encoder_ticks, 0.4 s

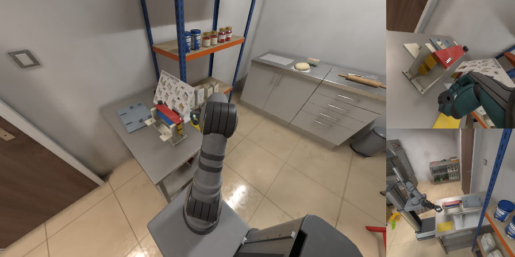R joints 58 23 6 100 43 44 -85, 413 -305 163, 0 1 -100, 100 8 0, 25, tips 13 19 104, 14 58 105, 2 57 105. Torso joints 583. Base. Head -43 47. Camera -2 103 716, 50 -47 -73, -69 -73 0
2710,2309,2122,3189,2534,2548,1079,25,13,19,104,14,58,105,2,57,105,583,0,0,2048,1556,2577

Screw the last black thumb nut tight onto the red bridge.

2637,2267,2126,3085,2455,2659,1216,11,13,52,90,16,35,96,4,45,101,583,0,0,2048,1556,2577
